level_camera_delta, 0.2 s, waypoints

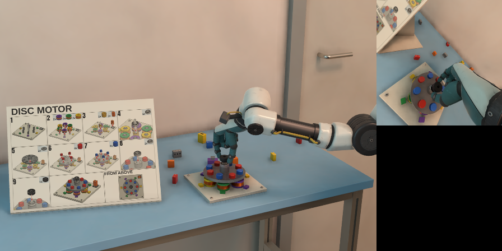R 105 689 1578, -2 100 1, -62 -2 78, 19, tips 17 24 124, 15 72 126, 7 45 69, -10 42 61, -21 41 56. Base. Camera 781, 0 35 94, 100 1 0

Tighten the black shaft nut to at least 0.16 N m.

R500500500500500500495t483505500i515495500m500500499l500500499 B500500500
